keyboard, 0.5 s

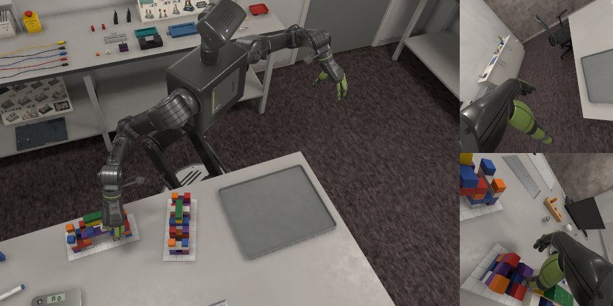R -349 1337 623, -27 96 0, 32 9 -94, 65, tips 15 7 124, 24 86 126, 6 87 125, -10 40 66, -21 39 59. L 465 1102 1138, 0 100 0, -79 0 61, 96, tips 15 12 123, 21 -106 124, 4 -106 125, -13 -107 122, -28 -104 102. Base. Camera 1469, 5 81 59, 100 -6 0

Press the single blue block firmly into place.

R> a7 f20 s1 q1
